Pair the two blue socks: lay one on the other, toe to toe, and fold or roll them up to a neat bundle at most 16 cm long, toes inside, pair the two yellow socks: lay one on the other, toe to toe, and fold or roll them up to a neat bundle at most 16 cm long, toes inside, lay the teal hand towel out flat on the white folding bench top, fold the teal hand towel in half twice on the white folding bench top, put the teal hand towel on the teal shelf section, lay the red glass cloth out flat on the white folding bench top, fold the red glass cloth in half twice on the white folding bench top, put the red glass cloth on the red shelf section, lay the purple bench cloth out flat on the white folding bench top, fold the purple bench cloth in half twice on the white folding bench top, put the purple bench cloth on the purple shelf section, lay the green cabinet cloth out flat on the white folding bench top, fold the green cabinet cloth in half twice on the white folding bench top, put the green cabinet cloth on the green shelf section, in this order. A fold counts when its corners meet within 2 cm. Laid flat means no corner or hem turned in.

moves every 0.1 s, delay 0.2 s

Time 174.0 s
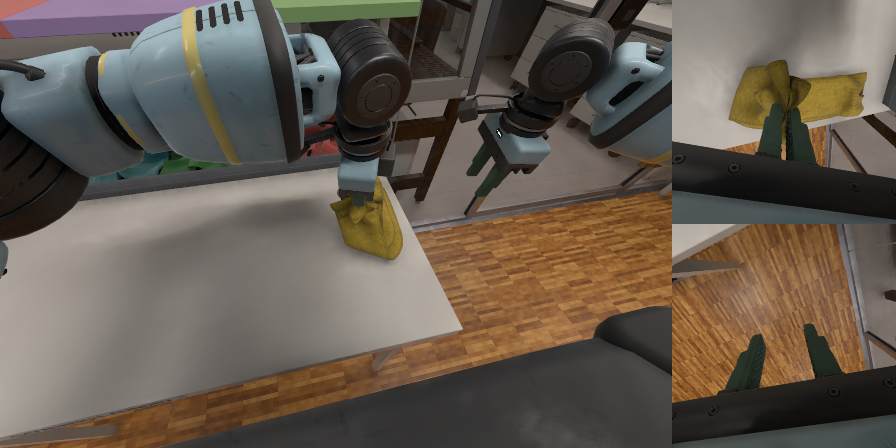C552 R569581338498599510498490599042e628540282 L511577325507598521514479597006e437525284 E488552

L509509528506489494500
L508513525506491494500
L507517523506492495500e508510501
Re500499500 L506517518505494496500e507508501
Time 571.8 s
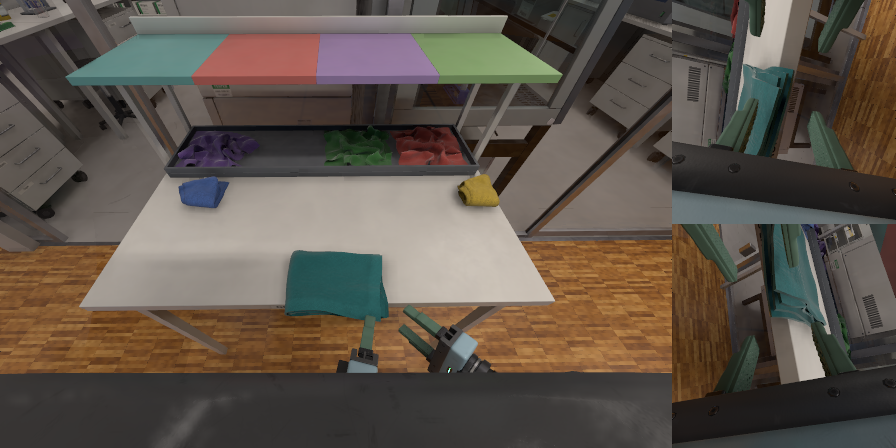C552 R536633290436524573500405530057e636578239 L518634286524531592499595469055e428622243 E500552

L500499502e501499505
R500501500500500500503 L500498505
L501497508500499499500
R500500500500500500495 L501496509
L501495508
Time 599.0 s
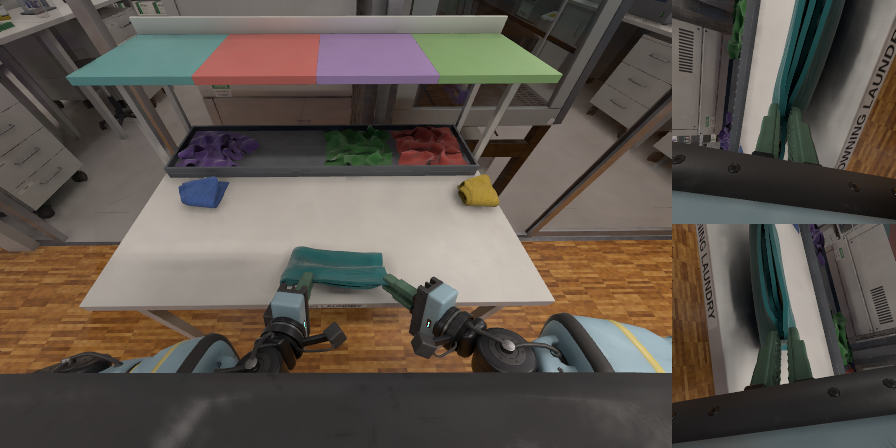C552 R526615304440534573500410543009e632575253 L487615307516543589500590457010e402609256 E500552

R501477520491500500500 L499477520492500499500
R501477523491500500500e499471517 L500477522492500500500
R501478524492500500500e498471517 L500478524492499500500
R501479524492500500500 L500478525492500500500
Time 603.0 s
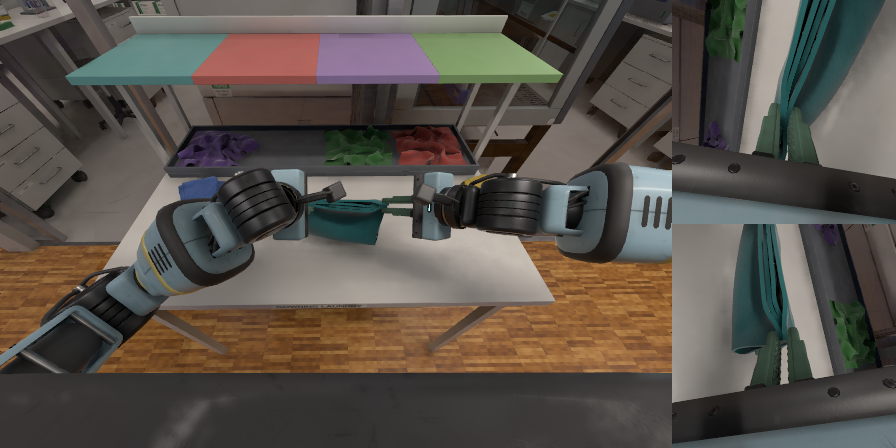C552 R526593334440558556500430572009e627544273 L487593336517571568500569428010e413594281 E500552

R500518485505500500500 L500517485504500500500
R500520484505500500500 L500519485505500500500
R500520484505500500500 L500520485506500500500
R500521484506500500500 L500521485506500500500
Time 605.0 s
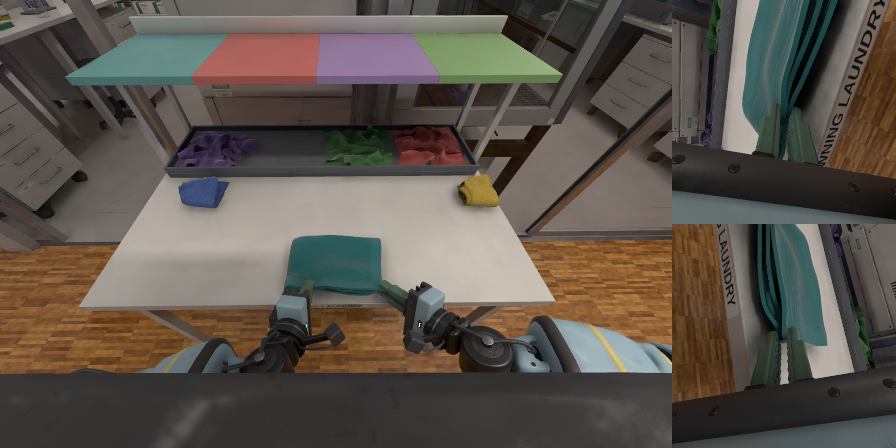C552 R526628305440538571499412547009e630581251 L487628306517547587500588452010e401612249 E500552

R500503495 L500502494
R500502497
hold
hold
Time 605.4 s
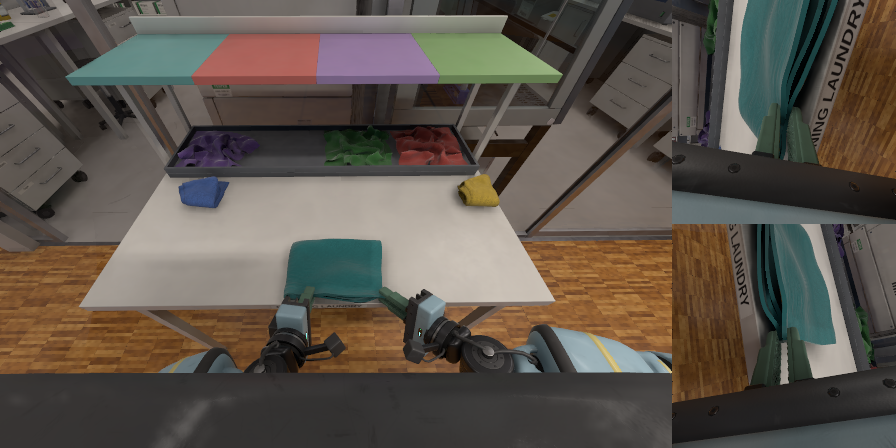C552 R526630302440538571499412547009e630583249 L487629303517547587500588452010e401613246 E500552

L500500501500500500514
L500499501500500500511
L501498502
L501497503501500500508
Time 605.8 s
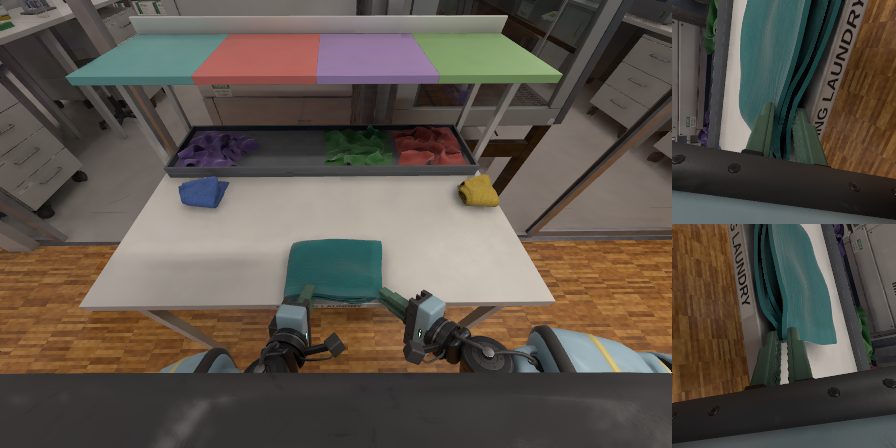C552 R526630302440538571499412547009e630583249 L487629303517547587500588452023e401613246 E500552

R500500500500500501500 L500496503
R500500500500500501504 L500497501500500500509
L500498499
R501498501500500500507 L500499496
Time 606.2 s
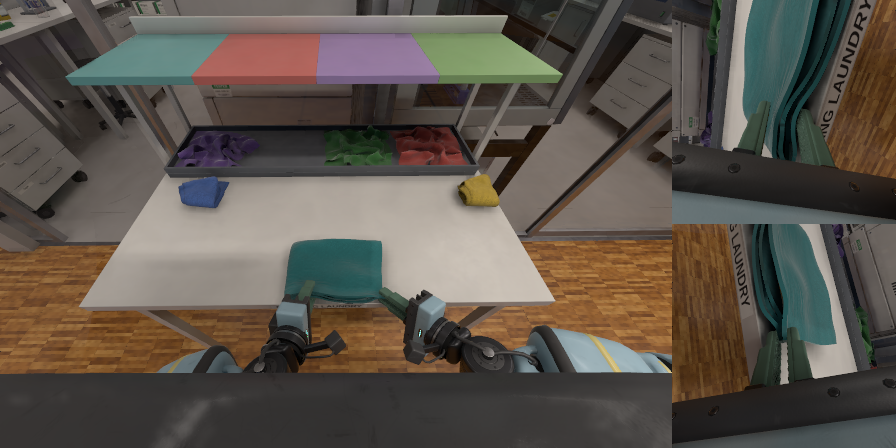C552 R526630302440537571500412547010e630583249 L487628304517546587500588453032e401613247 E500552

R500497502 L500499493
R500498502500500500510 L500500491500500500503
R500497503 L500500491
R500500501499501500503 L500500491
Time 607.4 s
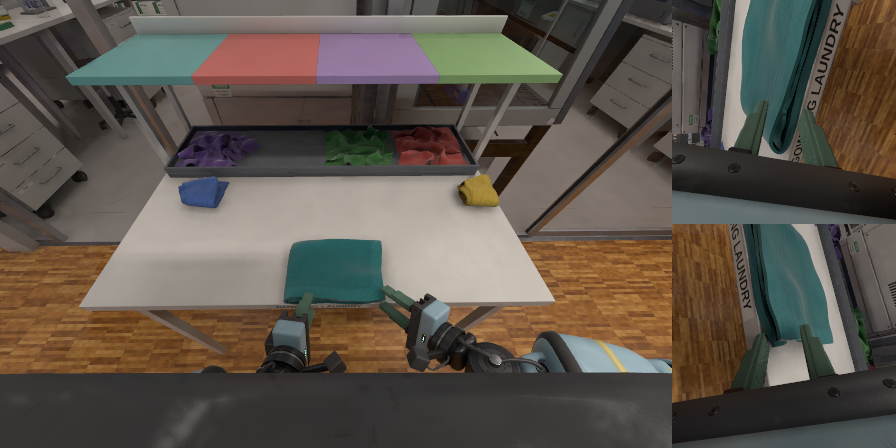C552 R526628299440537571501412547035e631582247 L487627296517547587500588453035e401614242 E500552

R504496492 L500496497
R504495492 L500495498
R503496494 L500495498
R502497496 L500496499
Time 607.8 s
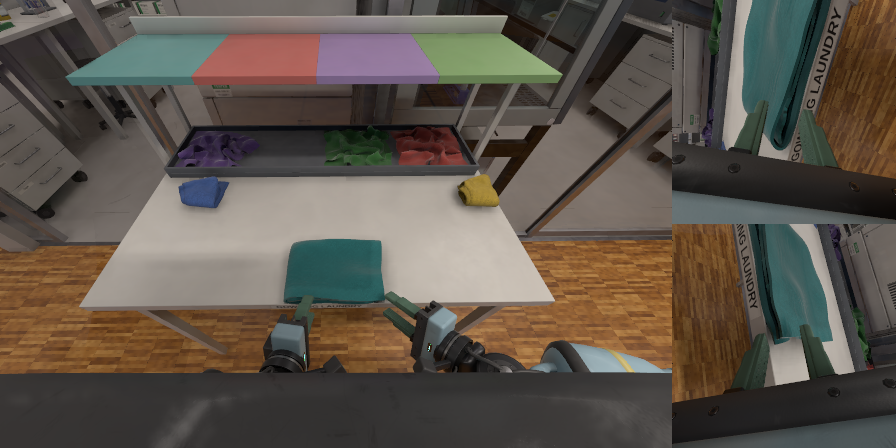C552 R527626295440537571500412547035e632581245 L487625294517547587500588453035e401614242 E500552

hold
R500499500
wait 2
R499497502500501499503 L500497502501499501503
R497493504500501499497 L501494504501498501497
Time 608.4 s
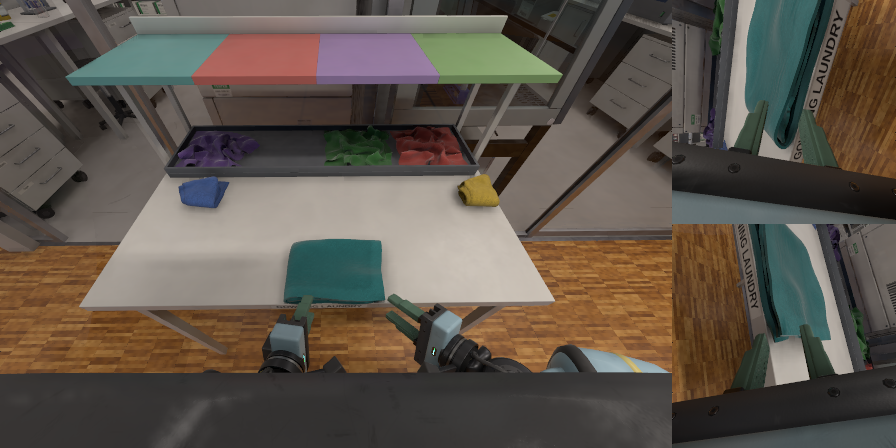C552 R528625294440537571500412547035e634580243 L487624294517547587500588453035e401614242 E500552

R495488507500501499500 L502491507501497502500
R494486509501501499493e496499513 L502489509501496503500
R492487511501502499500e494500515 L502490511501495503500
R491491513501502499500e491504515 L501493513501495503500
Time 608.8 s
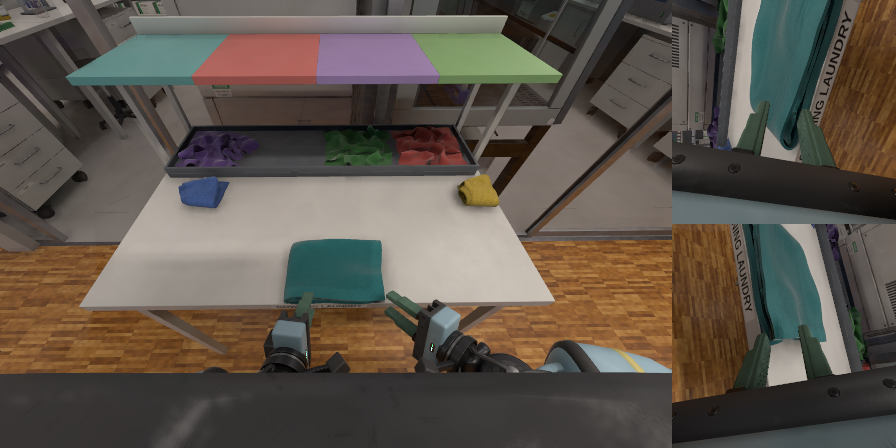C552 R527622296441538571500412547032e633580245 L487622295514546588499589454032e404615244 E500552

R490495516501503499500e488507516 L501496515501494503500
R489500519501504498500 L502501517500492504503
R488501521501504498500 L503501520501492504500
R487504521501504498500 L502503520501492504495
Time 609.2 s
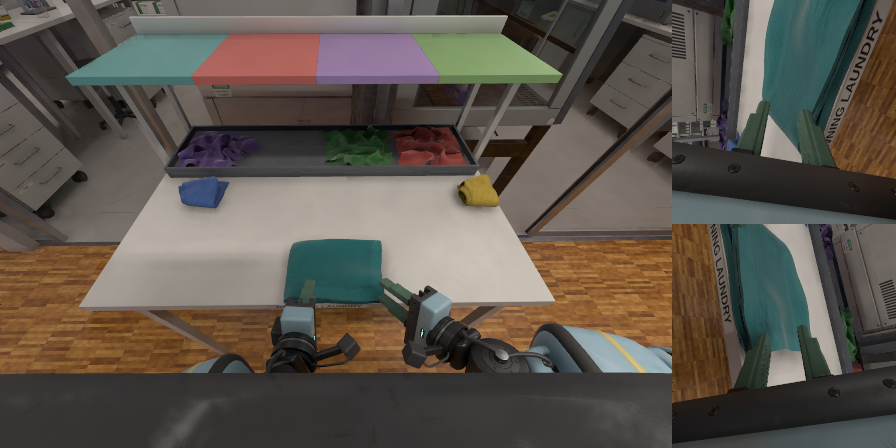C552 R523618301444538574500411545030e629581252 L488619301505545589499589455032e411617247 E500552

R489504518501504498500 L501504516501493503500
R492504512 L501504511501495502500
R496506506 L501506506
R499508502 L501508502
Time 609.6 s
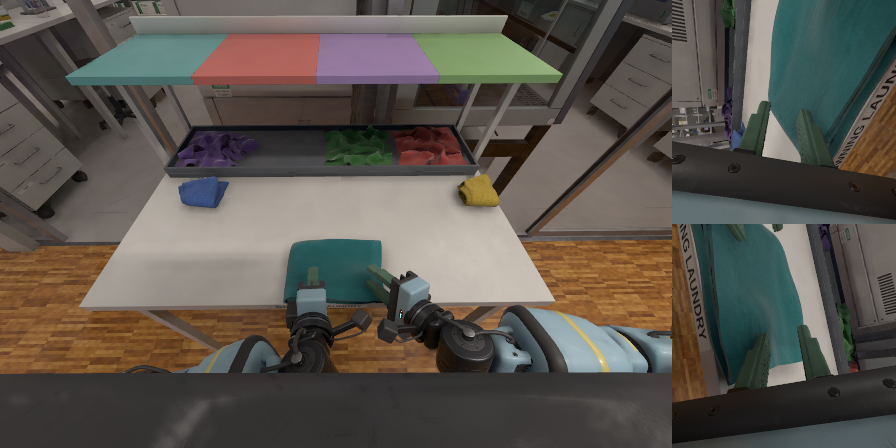C552 R518619310450538578500410544030e622586259 L489620309492544590499590456030e419618251 E500552

R500510499 L500510500
R500510499 L500510499e498500500
R500509500 L500509500e498499501
R500507500 L500507500
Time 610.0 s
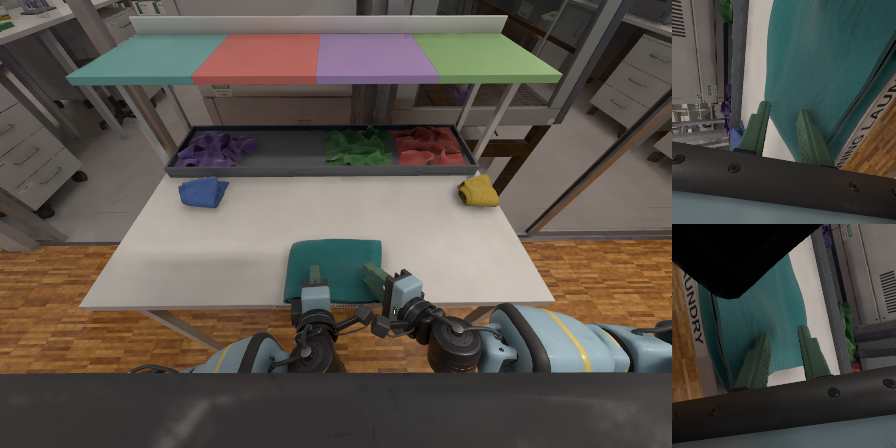C552 R517622311450538578500410544030e620588260 L489623311489543590499590456030e420618250 E500552

R500505498 L499504498
R500504496 L499503496
R501504492 L500503494
R501503489 L500503491
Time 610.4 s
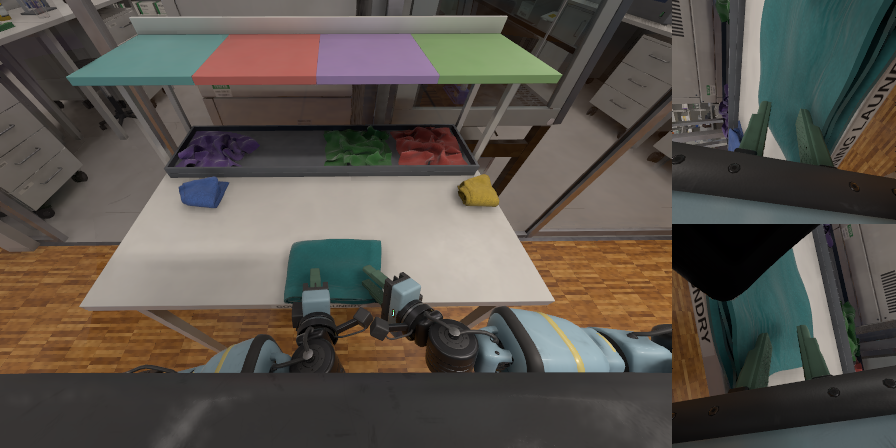C552 R517624311450537578500410543028e620589259 L489625311490543590499590457029e419618251 E500552

R501503488499501499500e500501498 L500503489
R501504488e500501499 L500503489
R500504490 L500503491
R501504493 L500503493
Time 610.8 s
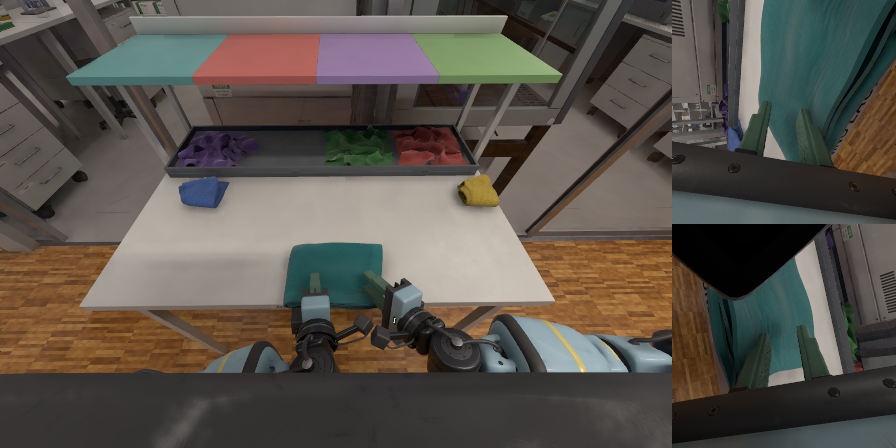C552 R517625308450537579500410543028e620590258 L489626308490542590499590457029e419618249 E500552

R501503496
hold
hold
R501501498 L499500499
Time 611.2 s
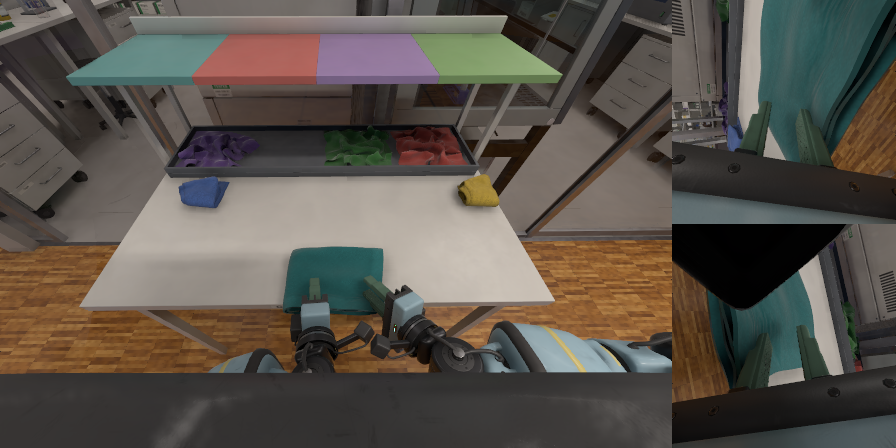C552 R517624305451537579500410543028e620590257 L489626305490542590500590457029e419619248 E500552

R502498497 L499496498499499501500
R503494497500499500500 L499493497
R503491496 L499490496500499500500e503503495
R504491496501500500500 L499490496501500500500e503504491
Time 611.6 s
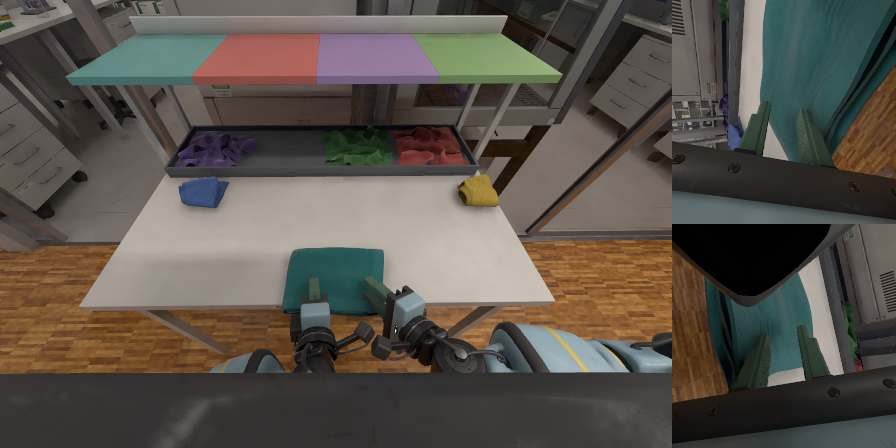C552 R517623304451538578500410543029e620590257 L489624304489543590499590457030e419619247 E500552

R504492495501500500503 L499492495501500500503e502504489
R506496491502500500500 L499496492502500500500e501504487
R507499487502500500500 L499499489502500500503e500504484
R510500484503500500500 L498500485503500500500e499506478
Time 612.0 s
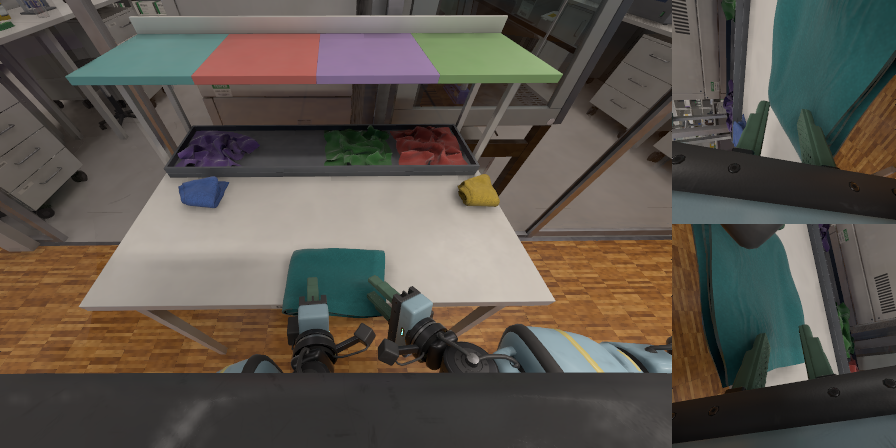C552 R519620302450536579500409542033e622588256 L488621302489542590499591458033e420620245 E500552

R511500482503500500505 L498500482503500500503e499506473
R511501481503500500500 L498501480503500500500
R511502482503500500500 L498502481503500500500
R509503485502500500500 L498503485
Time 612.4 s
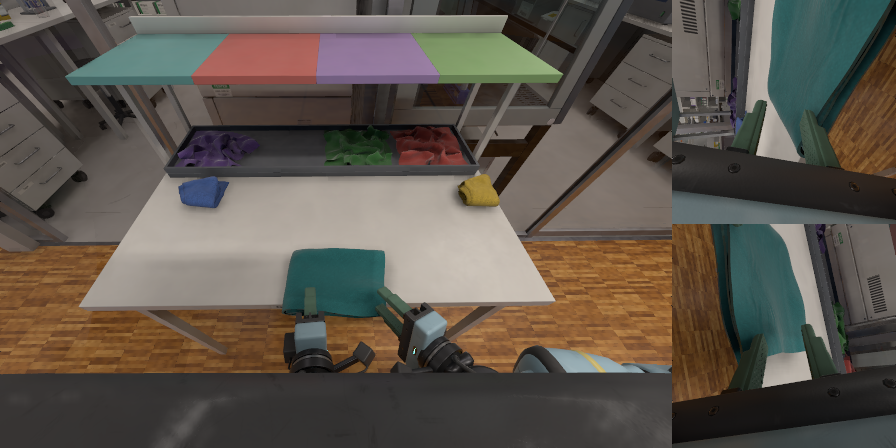C552 R523620295450533580500408538038e626588250 L488621295489538592499592461038e420623236 E500552

R507504490501500500507 L498503490502500500507
R505507496 L499505495
R503510499500500500505 L499509499500500500505
R501514500 L499513501
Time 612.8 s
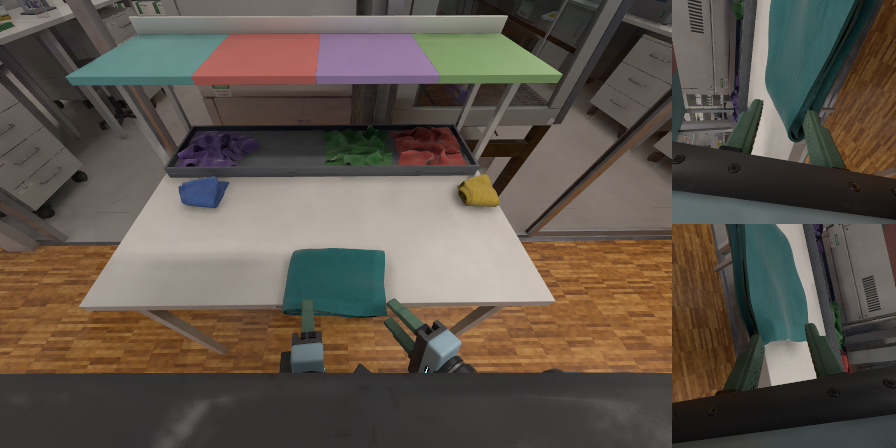C552 R527621289450531581500407536045e629587244 L487622290489535593499594465045e418623230 E500552

R501517500500500500505 L499515501500500500505
R501518501 L499516500
R501517501500500500505 L499516500500500500505
R501514501e497503502 L500513501
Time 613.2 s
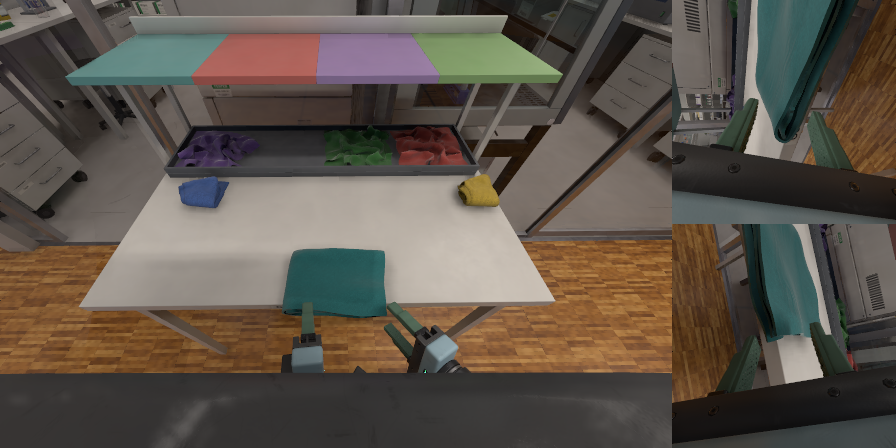C552 R528628289450531581500407536055e629588242 L486627290489535593499594465055e417623229 E500552

R500510501 L500509502
R498505505 L500505505
R497503508500500500504 L499502508500500500504
R495501512 L499500513e501499510
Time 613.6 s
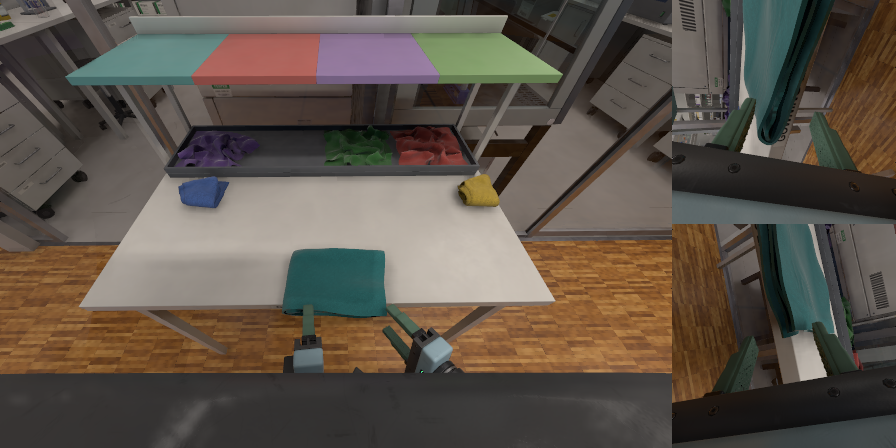C552 R528633290450531581500407536060e628589242 L486632290489535593499594465060e416623228 E500552

R493500514 L500500515e501499512
R494500513 L500500513e502499509
R496500509 L500500509e501499505
R498500504 L500500505
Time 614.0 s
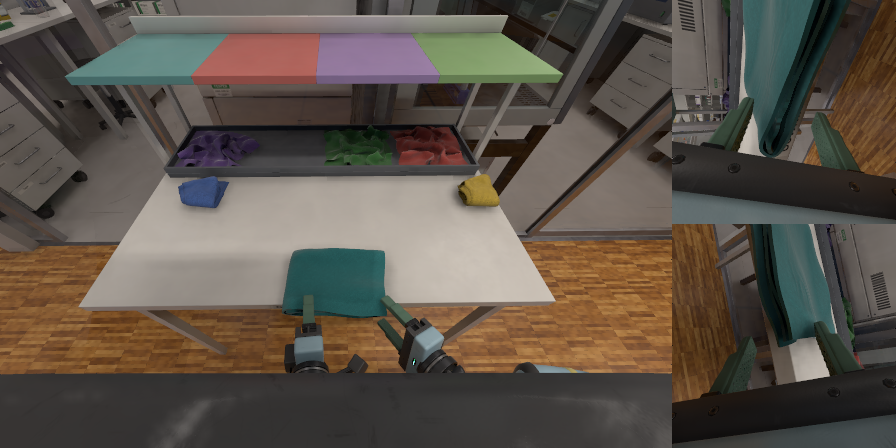C552 R525633295450531581500406535064e626591245 L486632296489535593499594465064e416622232 E500552

R499500501500500500504 L500500502500500500504
hold
L500500500500500500497
R500500500500500500497
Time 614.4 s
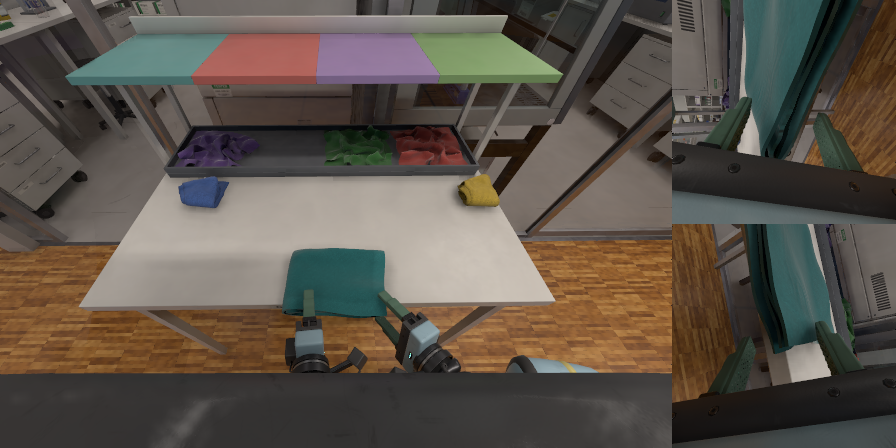C552 R524633297450531581500406535068e625591247 L486632298489535593499594465068e416622233 E500552

hold
hold
hold
R501498500500500500494 L501498501500500500493
R501495501501500500487 L501496502500500500485
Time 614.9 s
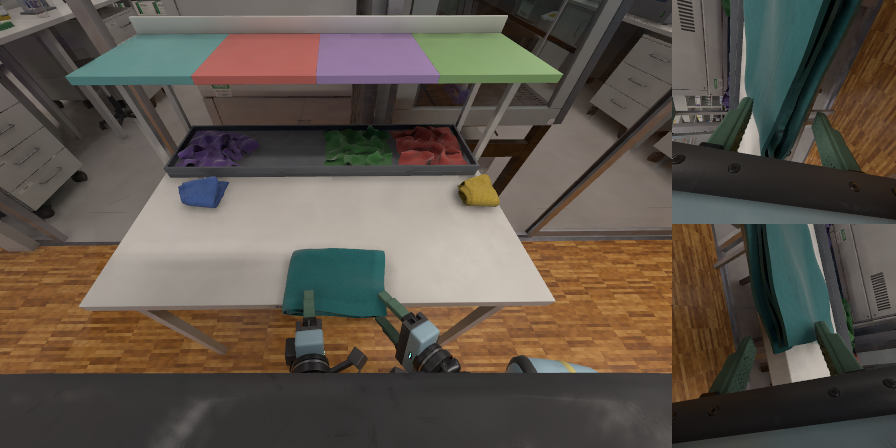C552 R524633297450531581500406535065e625591247 L486632298489535593499594465065e416622233 E500552

R501493502 L501495502
R500493502501500500491 L501496502501500500491
R500495500 L501497501
R500497499500500500490 L500498500500500500491
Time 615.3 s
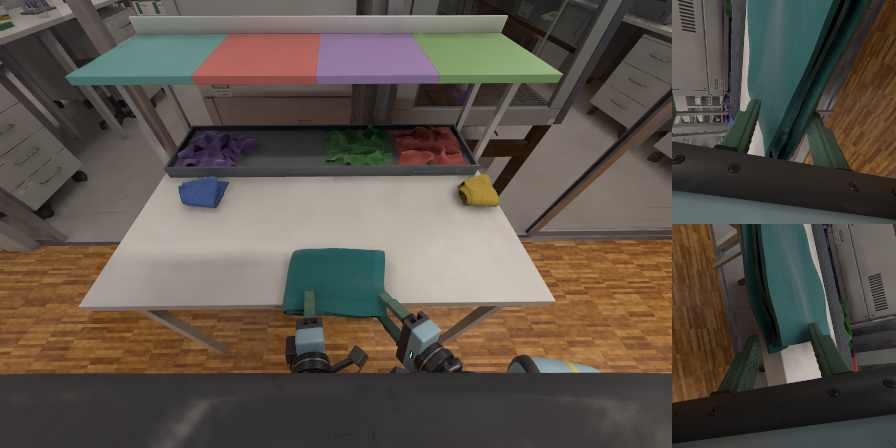C552 R525631297450530581500406534052e625591247 L486631298489535593499594465050e416622234 E500552

R500499499500500500491 L500499498
R500499499500500500491 L500500498500500500492
R500500498500500500490
R500501498500500500490 L500501499500500500490
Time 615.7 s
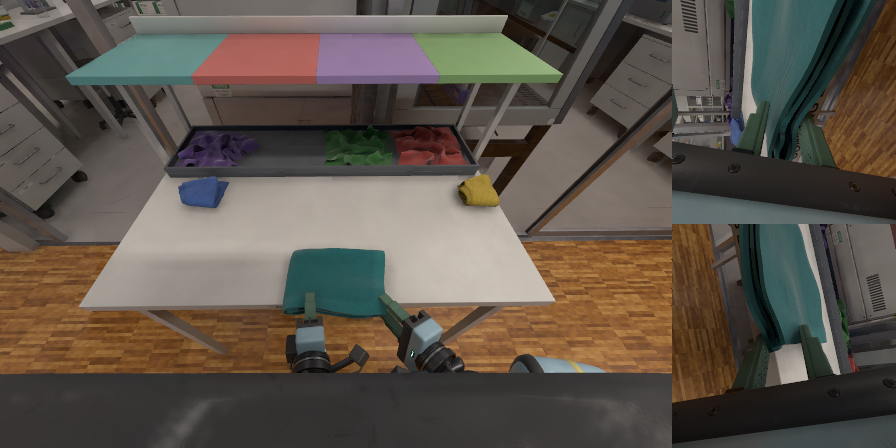C552 R525630297450530581500406534034e626590247 L487630298489535593500594465032e417622234 E500552

R500502499500500500490 L500502499500500500490
R500502499 L500503499500500500493
R500503498 L500503499
R500503498500500500490 L500503499500500500493
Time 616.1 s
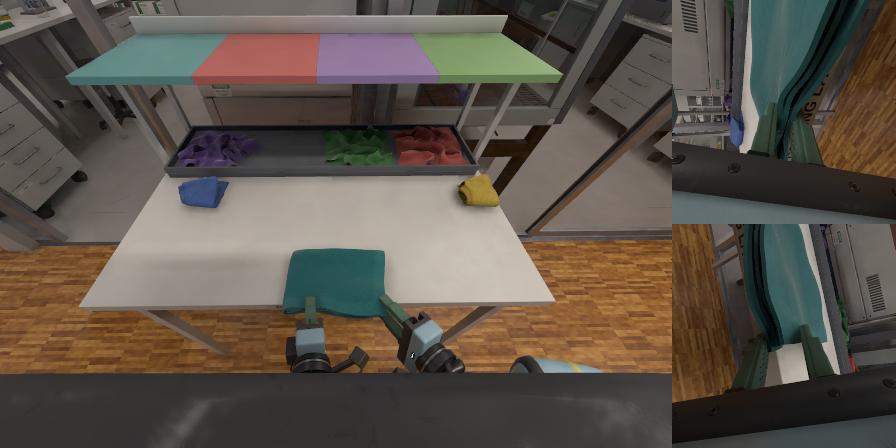C552 R525630297450530581500406534034e626590246 L487630298489534593500594465015e417622233 E500552

R500502499500500500490 L500503499500500500494
R500502500500500500493 L500502499500500500494
R500501500500500500493 L500501499500500500495
R501501499500500499495
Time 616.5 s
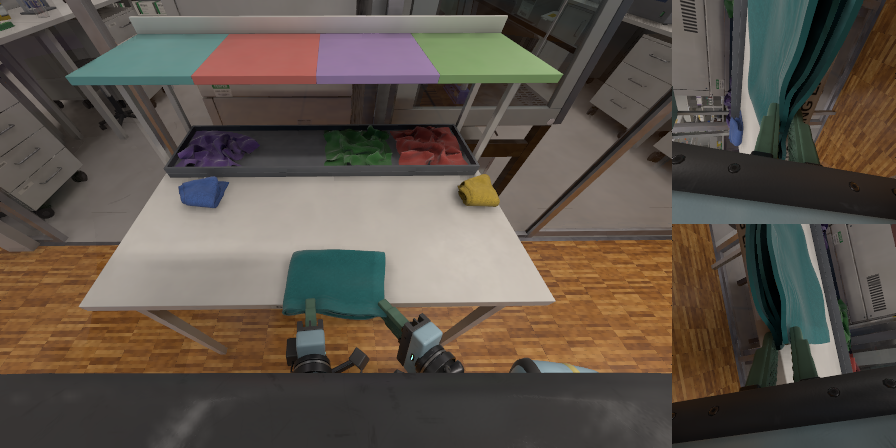C552 R525631296450529581500406534015e625591246 L487631298489534593500594466011e417622233 E500552

R501501500500500499495 L500501500499500500500
R501501500499500500495
R500501500499500500495
R500501500500500500495
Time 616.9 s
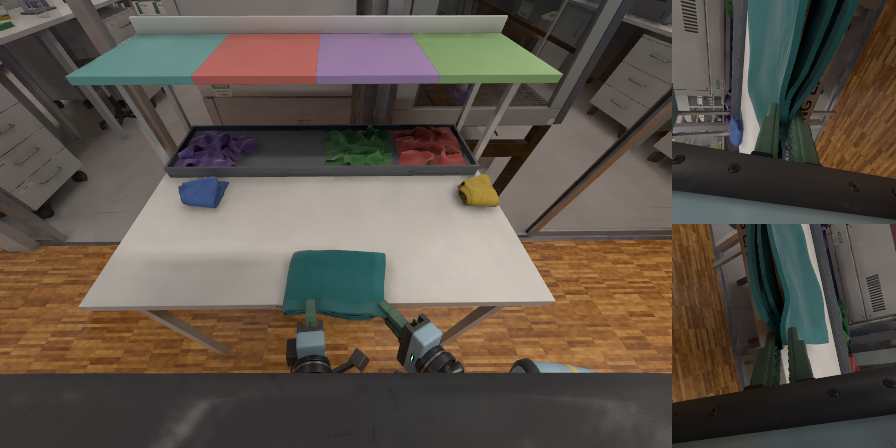C552 R525631296450529582500406534010e625591246 L487631297489534593499594466011e417622233 E500552

hold
hold
hold
hold
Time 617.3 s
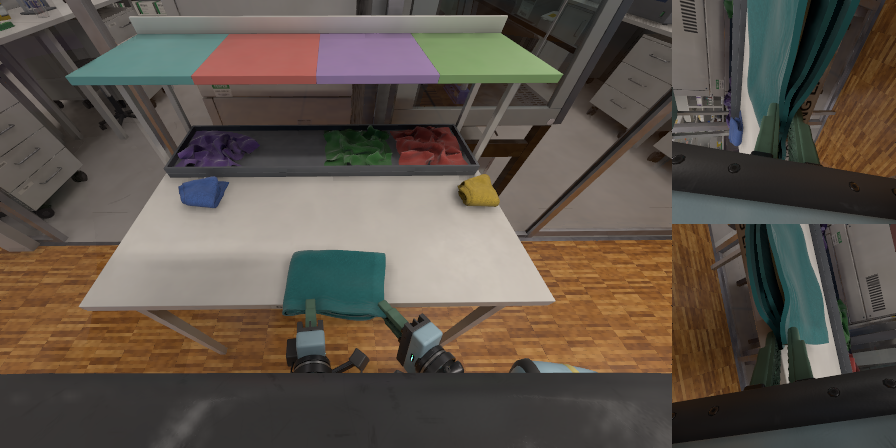C552 R525631296450529582500406534009e625591246 L487631297489534593499594465011e417622233 E500552

R501499500e500499496 L500498501500500500500
R500491501500500499500e500498482 L500490502e499489503
R500481502501500499500e499493471 L500481502501500500500e499479503
R500473502e498487468 L500473502e499473502
R501470502501500500500e497485470 L500470501501500500500e499472501
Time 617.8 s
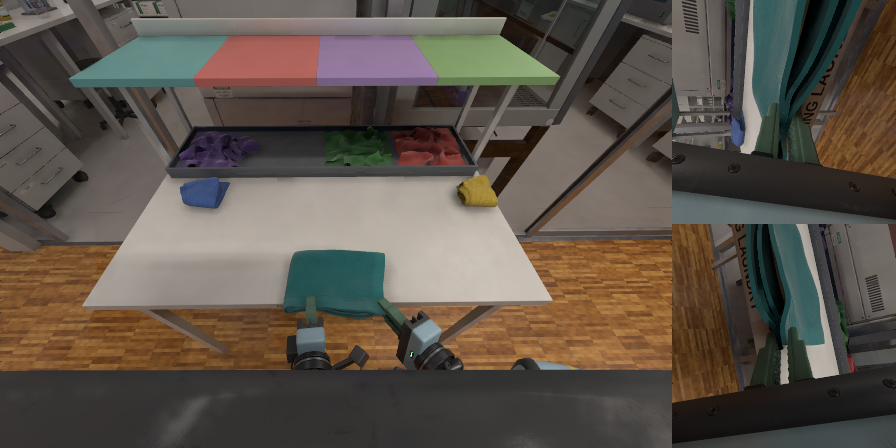C552 R524631298450529582500406534009e625594244 L487631299489534593499594466011e417623235 E500552

R501472501501500500500e497484474 L500472501501500500500e499473500
R500477500e495484478 L500477500501500500500e499473499
R500480499e494486479 L499480500e499473499
R500482499e493488476 L500482499e499474498
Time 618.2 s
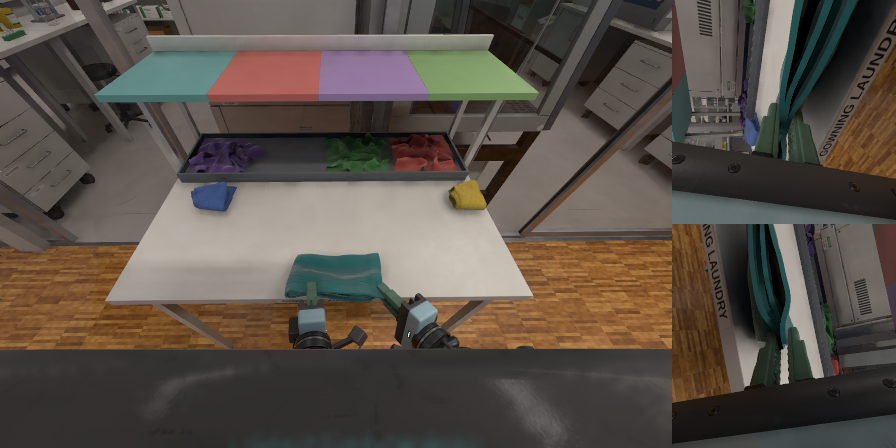C552 R525630307450528582499405532009e624599240 L487630308489532594499595467011e416623244 E500552

R500489497499500500500e491490475 L500489498499500500500e500475496
R500498496498500500500e491496476 L500499496498500500500e500482495
R500504497e494502484 L500505496498500500500
R500505498
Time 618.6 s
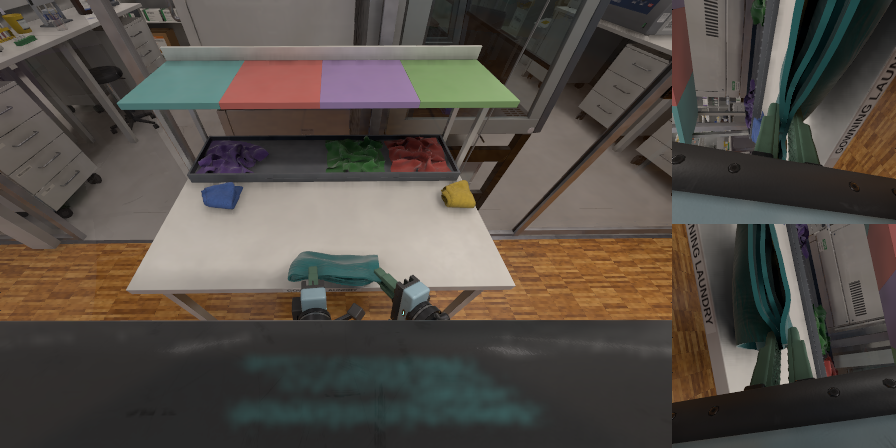C552 R525633318450529582499405533009e621603242 L487633320489533594499594467011e416622255 E500551

hold
L500496502
hold
hold
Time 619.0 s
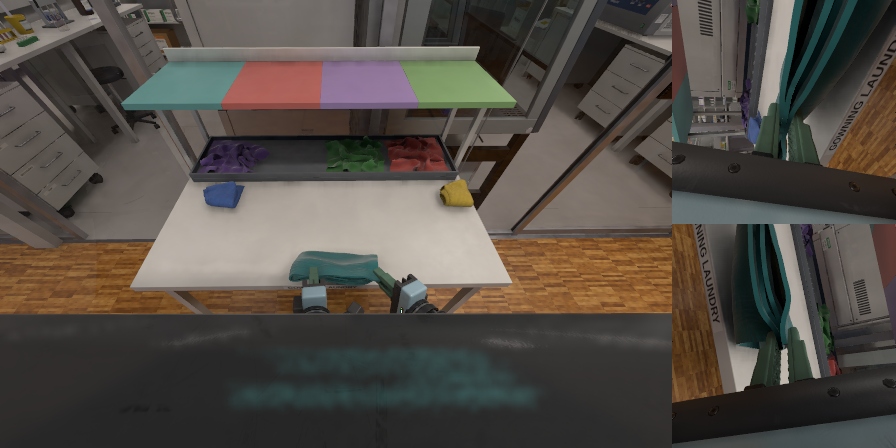C552 R525635318450530581499406534009e620604239 L487636320489535593499594465011e416621255 E500552

R500494504499500501500 L500494504499500500500
R500489509497500501500 L499489509498500500500
R499482516495500500500 L498482517496500500500
R498477521494501500500 L498477522494500500500
